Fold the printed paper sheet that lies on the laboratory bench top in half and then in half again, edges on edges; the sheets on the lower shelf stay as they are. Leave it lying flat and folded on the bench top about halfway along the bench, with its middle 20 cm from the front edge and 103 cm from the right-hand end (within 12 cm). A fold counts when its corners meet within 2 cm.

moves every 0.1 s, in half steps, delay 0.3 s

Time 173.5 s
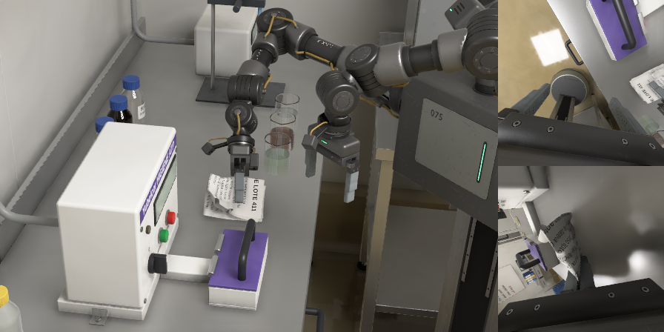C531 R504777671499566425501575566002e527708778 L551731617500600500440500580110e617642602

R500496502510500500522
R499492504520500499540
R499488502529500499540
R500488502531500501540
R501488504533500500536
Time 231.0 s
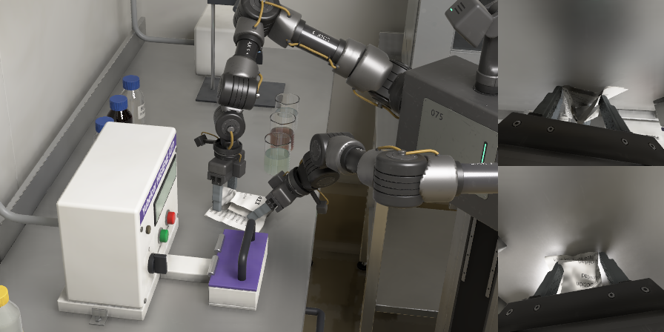C531 R495782677496600491542510590067e512679734 L515780667435572523458492410069e582711596

R497502495 L497500495
R494502491502500500521 L493500489500500500521
R493502489 L493500489
R496502491502500500512 L493502489502500500510
R493502487 L493500487
R495502489500498500510 L493500487500500500510
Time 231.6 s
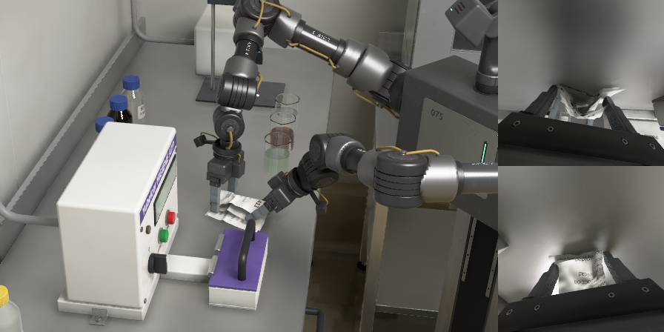C531 R494782676496600491543510590088e512679732 L514780666435572523458492410090e583711595

R493500487 L493500487
L496500491
hold
hold
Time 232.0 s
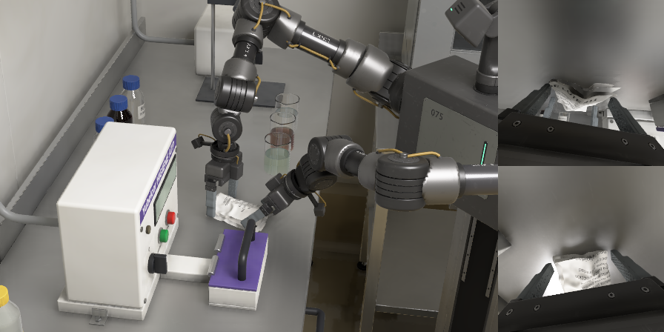C531 R494782675496600493543508590107e512678729 L513780664435572524458493410107e583711593

hold
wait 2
L499500496
hold
R500502498
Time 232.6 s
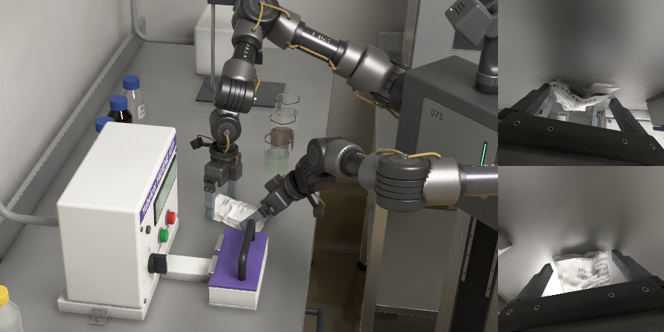C531 R493782674497600493542508590110e512678729 L512780663435572524458492410110e583711592

hold
hold
R500484498 L509488496
R500468498 L519476491
R500456498 L524466490
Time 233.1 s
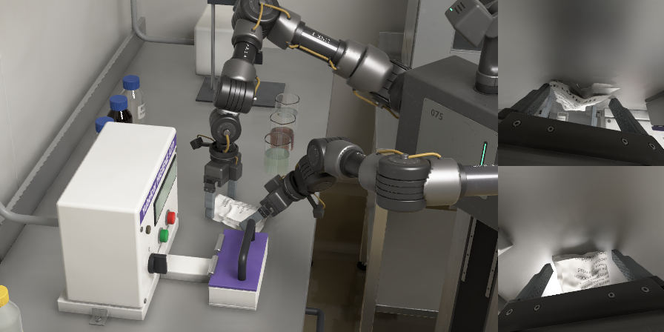C531 R493782674496600493542508590110e512678728 L512780662435572524458492410110e583711592

R501456498500504500492 L525466492
R499462494501512498500 L523468492
R494470491505520497484 L521468493
R492476485507528496500 L522470491
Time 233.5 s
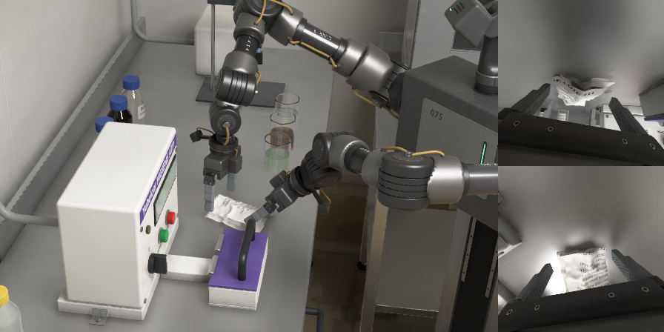C531 R493776674496600492542508590110e513675730 L515776661435572524458492410110e584708589

R492478483507534496489 L522468491
R492478483507536494500 L522468491
R492480485507534494500 L521470493
R493488489503522497500 L514480497
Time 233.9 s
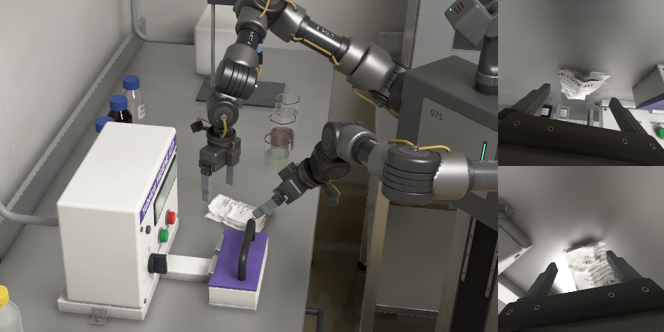C531 R492769671498600496556505583084e515671727 L520769659435572524458492410110e585703586

L506492499498500500500
R500500500
hold
hold
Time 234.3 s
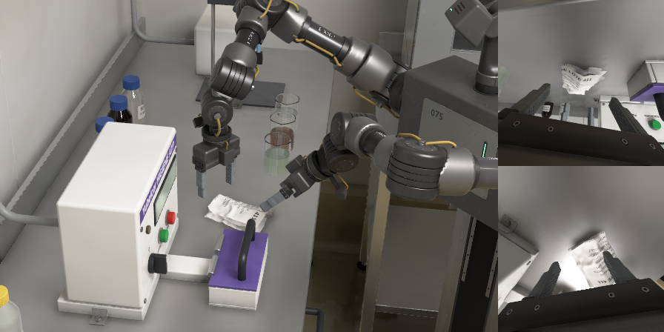C531 R490766669500600500571500571080e515670720 L524764658435572524458492410110e587699584

R501502498500516500497e494510501
R503504495500532500494
R502506493500540500500
R504506493500540500492
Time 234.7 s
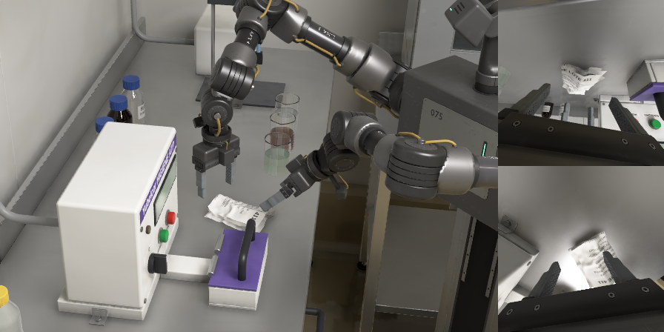C531 R490766669500600500571500571080e515670720 L524764658435572523458491410110e587698584

R504506493500540500500
R504504493500540500497
R504504493500540500500
R505506495500540500497
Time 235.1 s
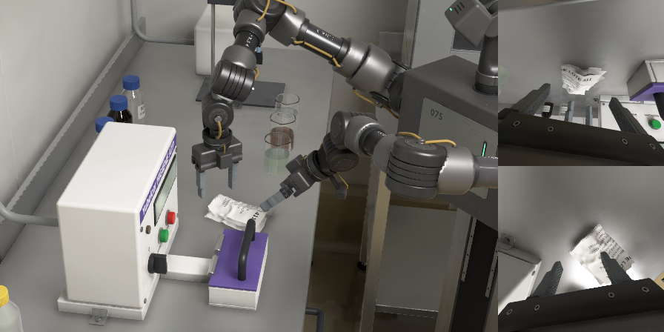C531 R491767668500600500588500548071e514672720 L524764658435572523458491410110e587698584

R505506495500540500500
R503506495500540500496
R502506493500540500500
R504506493500540500500
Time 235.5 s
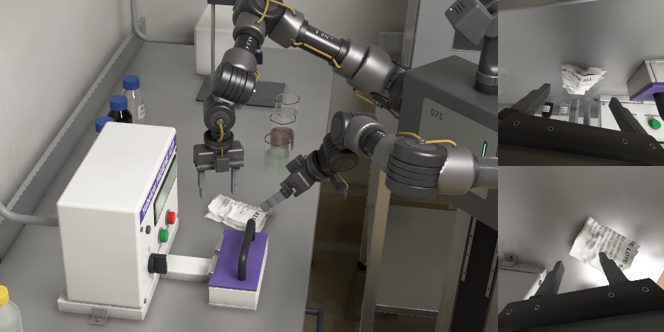C531 R492768666500600500598500521065e513673719 L524764658435572523458491410110e587698584

R504506493500540500500
R504504493500540500494
R502504493500540500500e494514499
R502506493500540500500
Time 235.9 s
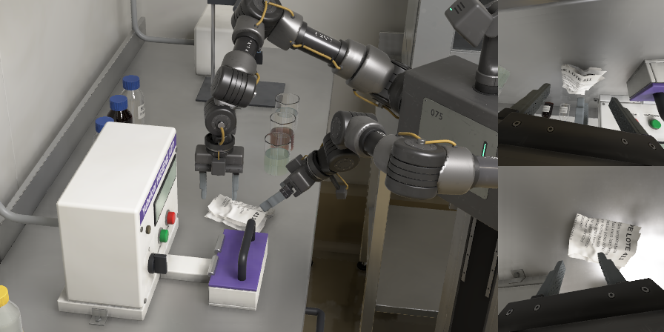C531 R492770665500600500600500493061e512675719 L524764658435572523458491410110e587698584

R503514495500534500500
R502522493500524500500
R501530494500514500500
R499536494
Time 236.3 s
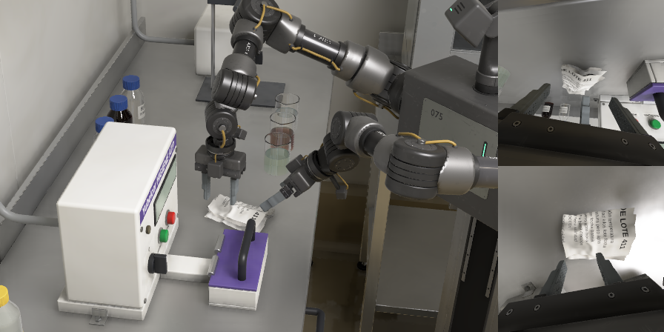C531 R493771664500600500595500468055e511677718 L524764658435572523458491410110e587698584

R499534496
R499528496
R500524498
R500522498500500500497
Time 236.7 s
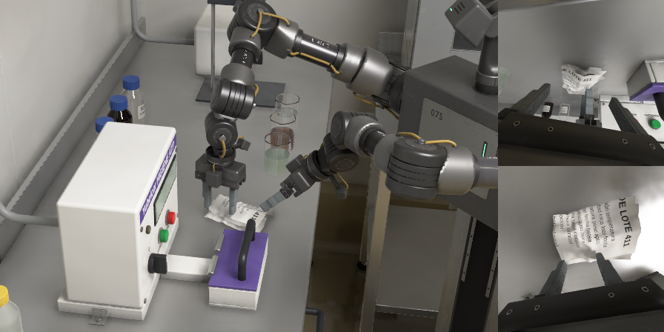C531 R493777663500600500590500457055e510680716 L524764658435572523458491410110e587698584

R500524498500500500509
R500526498
R498520499
hold
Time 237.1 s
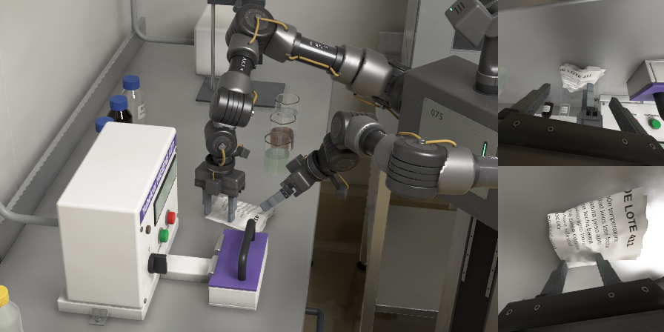C531 R493782662500600501590501457052e509683715 L524764658435572523458491410110e587698584

hold
hold
hold
hold
R498518500500500500494
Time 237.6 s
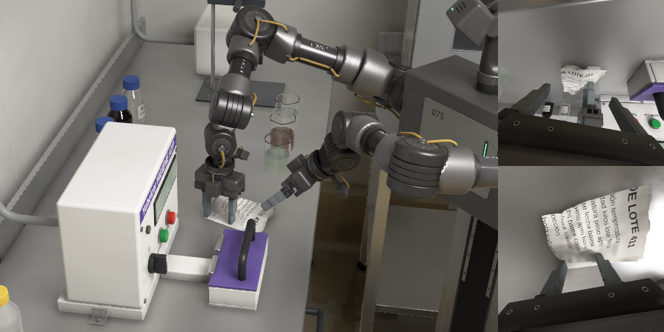C531 R493783662500600500590500457054e508684714 L524764658435572523458491410110e587698585

hold
hold
hold
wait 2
R498508500
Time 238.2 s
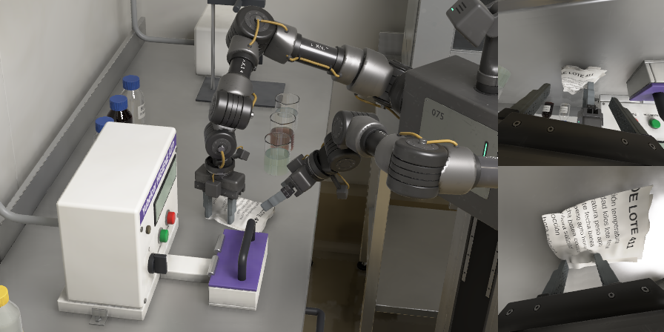C531 R493783662500600500590500457049e508684714 L524764658435572523458491410110e587698584

R498498500
R498488500
R500478500500500500508
R502466501
R505460503500498500522
R503452505
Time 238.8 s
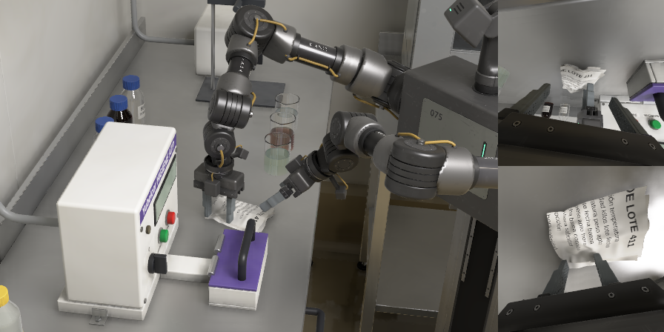C531 R492782662500600500590500457048e509683714 L524764658435572523458492410110e587698584

R504452507500500500500
R501466506
R501486504
hold
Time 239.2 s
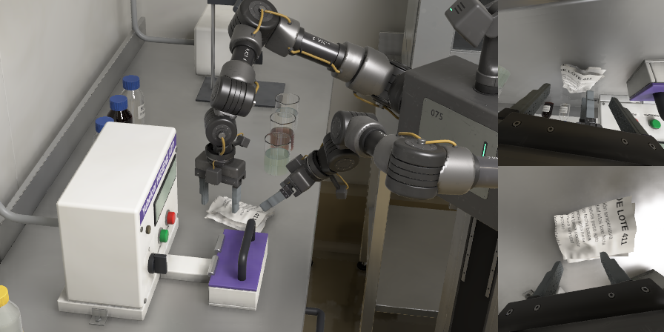C531 R493773663500600500591500458070e510679716 L524764658435572523458491410110e587698585

hold
R496496509500486500503e498502511
R492490518500472500504 L498502500502500500500
R490486525500466500500 L484518502506500499500
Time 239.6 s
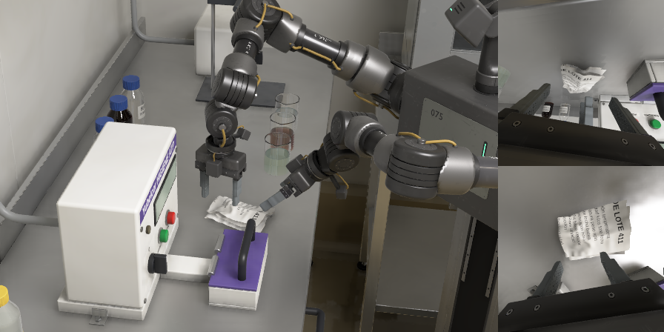C531 R493770663500600500591500458070e512676717 L524764658435572523458491410110e587698585

R488488526500466500500 L469536501507500496500
R487488524500466500500 L459546500509500496500
R487488524500466500504 L460546503511500495500
R490486525500466500500 L463546509
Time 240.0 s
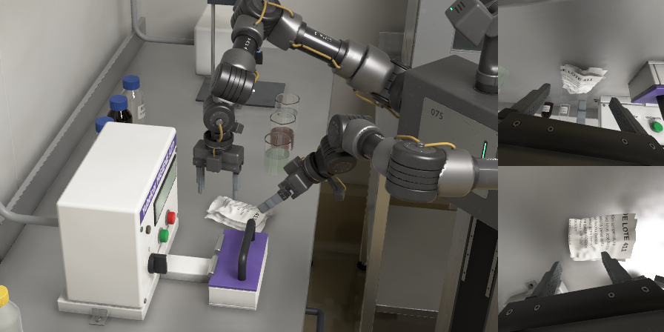C531 R492768667500600500597500475074e512675720 L522766659436572525458494410110e586700584

R490488525500466502500 L471542515
R490488525500464502500 L484530518
R489488523500468500500 L497516515
R494492516500480500500 L505510511493500504500
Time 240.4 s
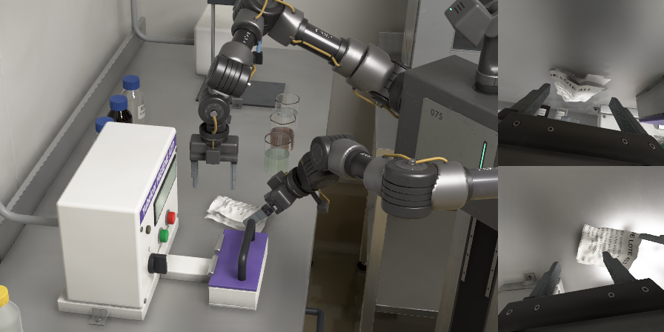C531 R489766671500600500600500495078e513673724 L515774659438573529458500409110e585709585

R499496506500492500503 L506510507485500508492
L503508505487500507500
R500500500 L504504507493500504500
hold
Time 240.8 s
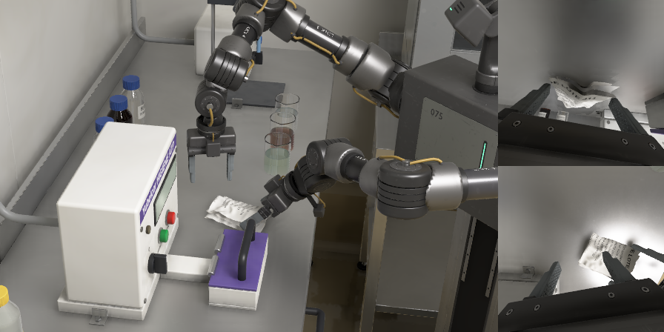C531 R487764676500600500599500516078e515672728 L513779662437573528458498409110e584712589

hold
hold
hold
hold
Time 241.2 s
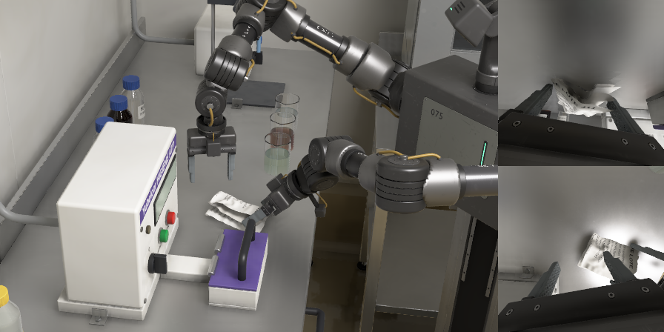C531 R487763676500600500599500517081e515672728 L513780663435572524458491410102e583712592

hold
L503502503498500500492
L504502507498500500490
L504502509498500500490
L504502509498500500490
L504502509496500501490
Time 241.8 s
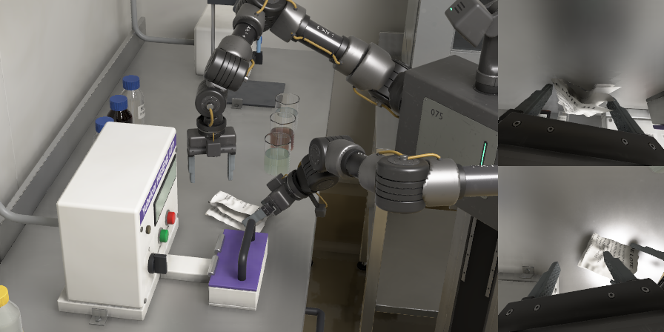C531 R487764676500600500599500517081e515672728 L514780664435572523458491410099e583712592

L504502507496500501497
hold
L502502501
hold
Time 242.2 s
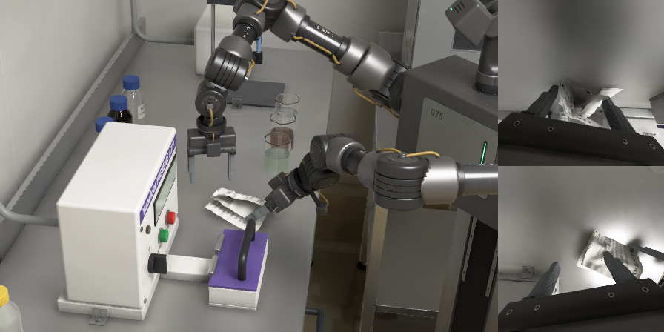C531 R487764676500600500599500517081e515672728 L514780665434572522458490410082e583711594

hold
L503502503498500500493
L504502507498500500490
L504502509496500501492e498516509
L504502509e499530504
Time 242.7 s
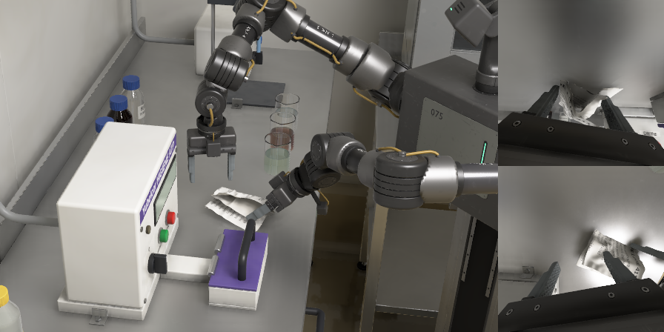C531 R487764676500600500599500517081e515672728 L515780666434572522458489410073e583711595

Le498526500
hold
hold
hold
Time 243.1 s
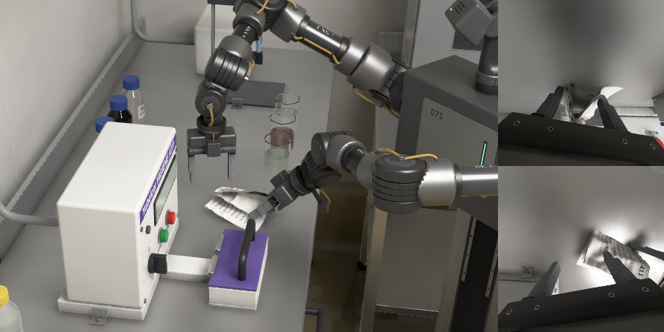C531 R487764676500600500599500517081e515672728 L515780668433572521458487410064e582714596

hold
L497500495502500500516
L493500487503500497532
L491500481503500497500
L491500480504500499540
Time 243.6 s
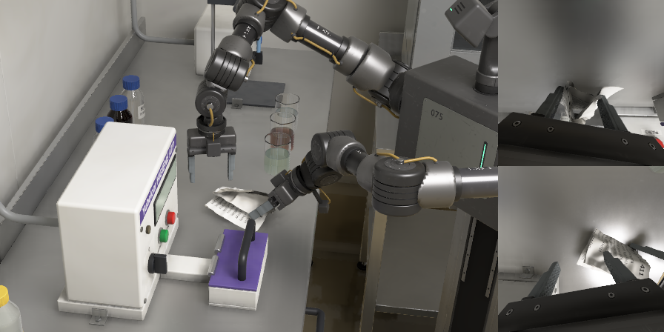C531 R487763676500600500599500517081e515672728 L515780668433572521458487410064e582715596

L493502481504500499529
L495502487
L496502493501502498500
L496502493
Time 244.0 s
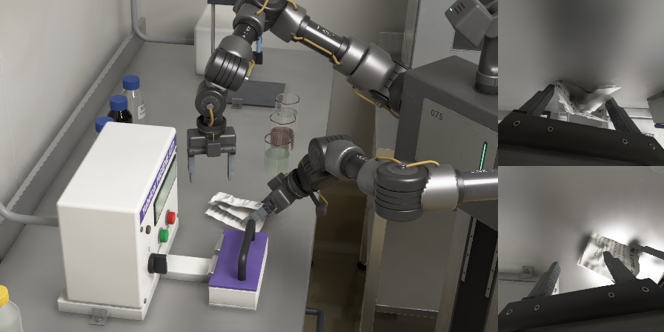C531 R487764676500600500599500517081e515672728 L514780664434572522458490410095e583716592

hold
hold
hold
hold
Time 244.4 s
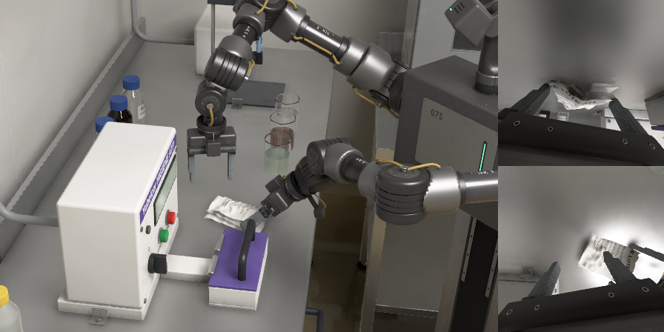C531 R487764676500600500599500517081e515672728 L513780662435572524458492410110e583716590

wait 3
L509498496495500503500
L517494494489500505492
L518496498489500505500
L514498507492500502483
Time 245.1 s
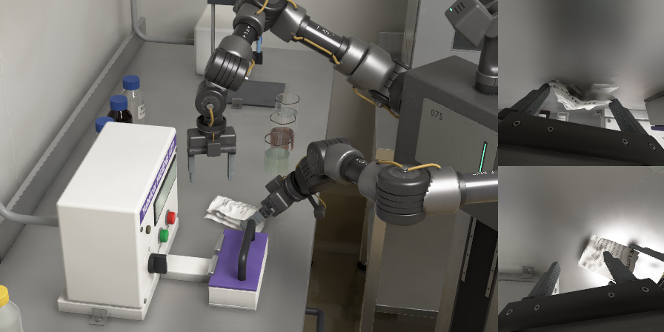C531 R487764676500600500599500517081e515672728 L513780662435572524458492410110e583716590

L509500510496500501500
L505500511498500500490
L505500511
L505500511498500500500
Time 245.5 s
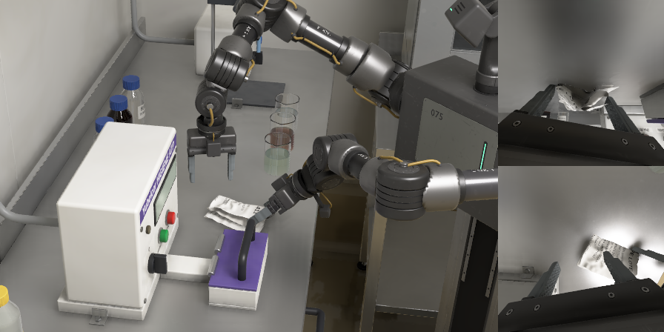C531 R487763676500600500599500517081e515672728 L516779662433572519459486410093e583715591

hold
hold
hold
L501500506498500500490
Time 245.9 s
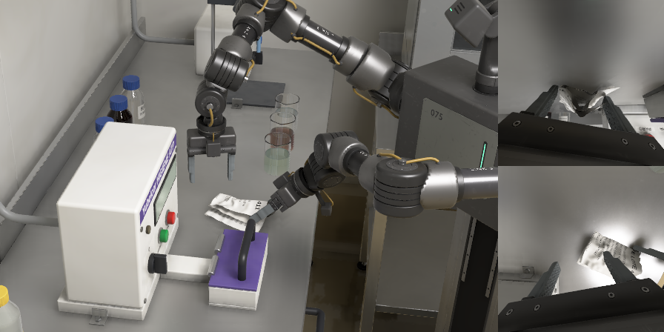C531 R487764676500600500599500517081e515672728 L517779664433572519459485410082e583714593

L505502511496500501490
L506502515497500503490e495518512
L505502513495500503490e496534509
L502502508496500501490e498532507
Le497514505
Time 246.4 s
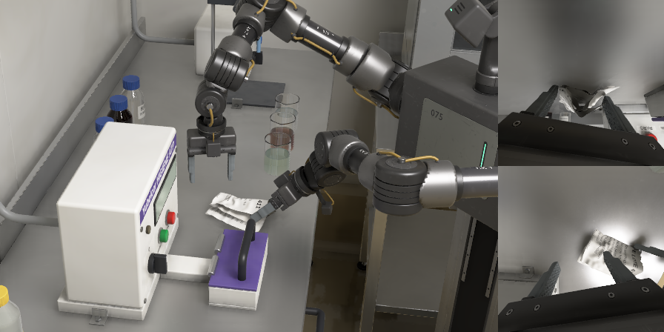C531 R487764676500600500599500517081e515672728 L517779665432572518459483410077e582714595

hold
hold
hold
hold
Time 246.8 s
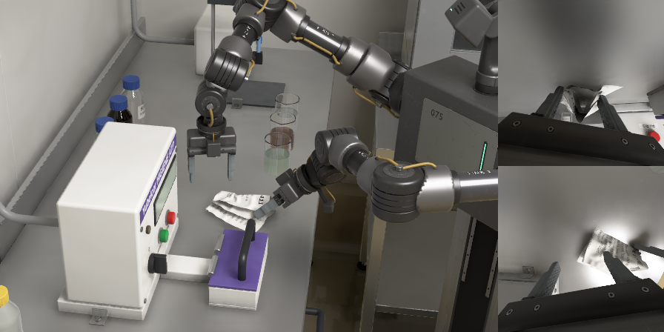C531 R487764676500600500599500517081e515672728 L518779667432571516459481411062e582719596

hold
L496500493502500500516
L493500487504500499532
L491500481506500499500
L491500481506500499540
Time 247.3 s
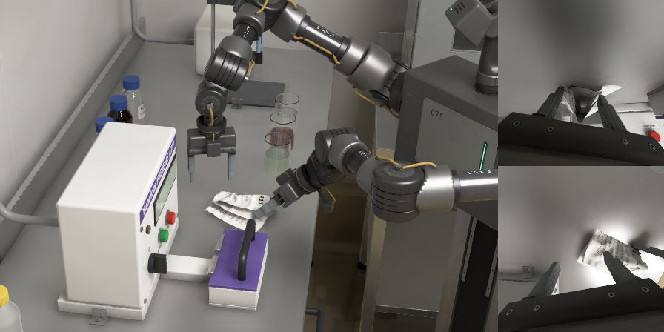C531 R487763676500600500599500517081e515672728 L518779667432571517459481411062e582719596

L494500483503500497528
L497498486501500498500
L505488488
L515470484
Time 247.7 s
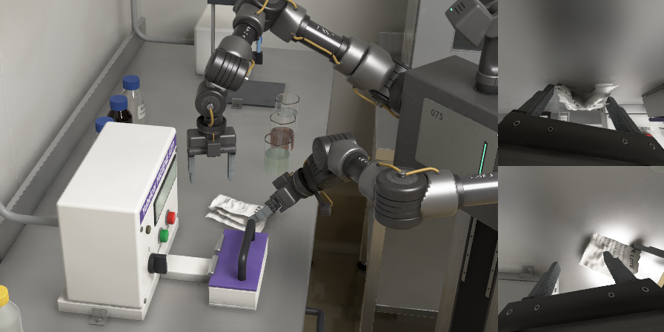C531 R487763676500600500599500517081e515672728 L516779663432571519459485410096e583719592

L533450484
L541440484
L531456491
L512482497
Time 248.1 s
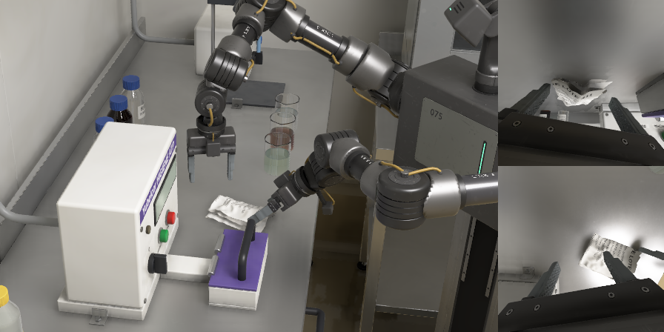C531 R487764676500600500599500517081e515672728 L518775660433572519459486410110e584718589

hold
hold
hold
R510472514500500500509 L514466497
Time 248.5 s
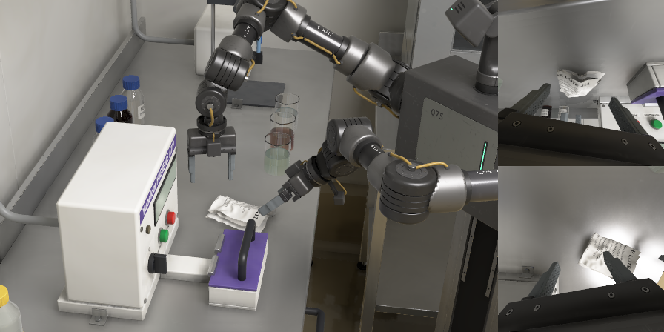C531 R487763676500600500599500517081e515672728 L523768659433572519459486410110e585712586

R519448528500500500519 L527432493
R523432536e525472545 L535412490e514412488
R525432537500500500527e524474541 L537414491e520400489
R521432536e532466538 L535414490e527390492
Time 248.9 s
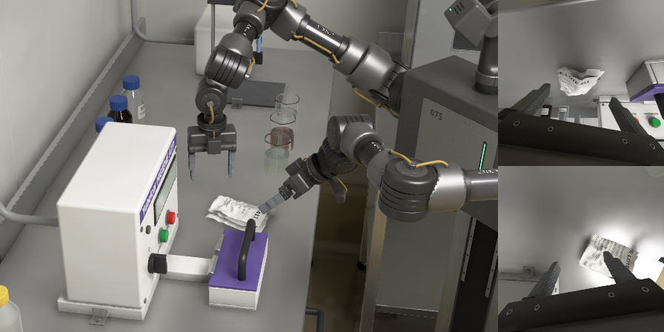C531 R488760677500600500599500517081e515671729 L524764658433572519459486410110e585711586

R518440533e538458528 L531424491e529406493
R513462520e528468514 L519450493e519442495
R508484506 L510480498e508478498
hold
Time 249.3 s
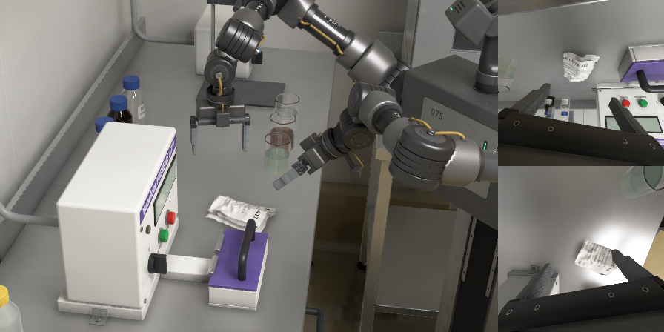C531 R492747685500600499599500517110e521665738 L531747656433571519459486410110e588692584

hold
L498500500
hold
hold
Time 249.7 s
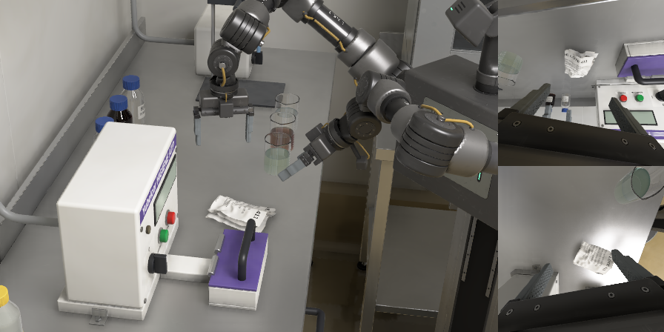C531 R494744687500600500599500517110e525660740 L533743656433572519459486410110e591684583

R502498500 L502498500
R500498500 L500498500
hold
hold
